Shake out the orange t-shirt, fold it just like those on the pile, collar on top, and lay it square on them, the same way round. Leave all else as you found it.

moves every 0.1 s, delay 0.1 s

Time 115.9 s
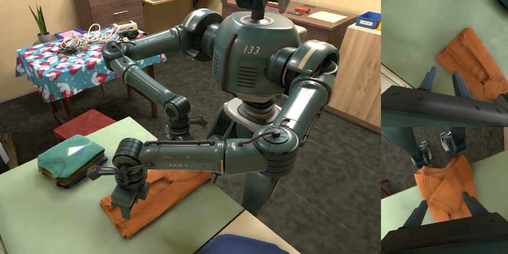C537 R491671423503600497554496416085e437596474 L459658364485598510527494596040e542595352

R473488493499516498493 L498502500500505501500
R470488492498517497500 L497502500500506501500
R469488491498518497494 L498503500500506500500
R469488491499519497500 L498502500501506500500
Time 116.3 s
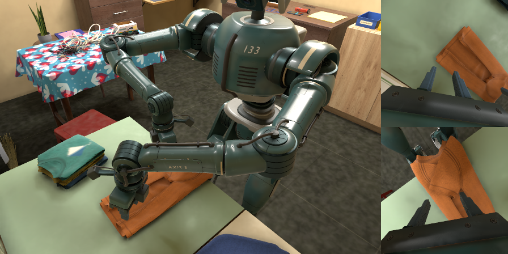C537 R480666420506600494533493406072e434593482 L458659364484598512535495594040e542596352

R469488490499519497493 L498502500501506501500
R470489489499518497500 L498503499500507501500
R470490488499518496494 L497504499500507501500
R471492488499518496500 L497504500500507501500
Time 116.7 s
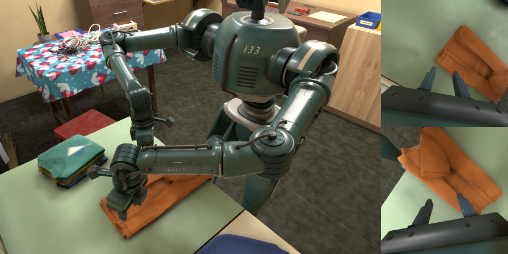C537 R466661415509599491505490401058e432592488 L458660364485598514544494590040e541597353

R474493488499517497493 L497503500500507501500
R477495487500516498500 L497503500500507501500
R480496486501514498500 L498503500500508501500
R482499486501513497500e502499490 L498503500500508501500
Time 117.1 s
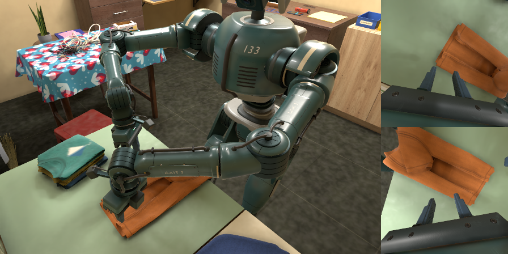C537 R455658410511599487478490403045e432592489 L456662364485598515553495585040e539598355

R483501485501513497500e502500491 L498503499500507501500
R484503484501513497500e503503487 L497503500501507501500
R484505483501513497497e504504485 L498504500501506501500
R484505482501513497500 L498502500500506501500
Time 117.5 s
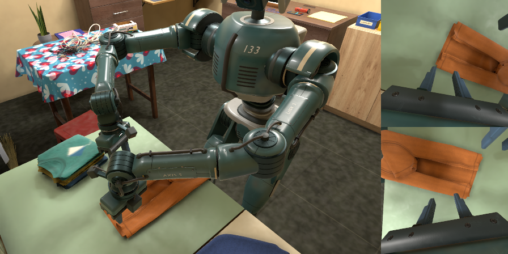C537 R447658404513598487459494409045e433592485 L455663364485597518563495578040e538600356

R484507482501513497500 L498503499500506501500
R484507482501513496500 L498503499500506500500
R485507483501513496500 L498502499500505500497
R486507484500512497500 L498502500500505501497
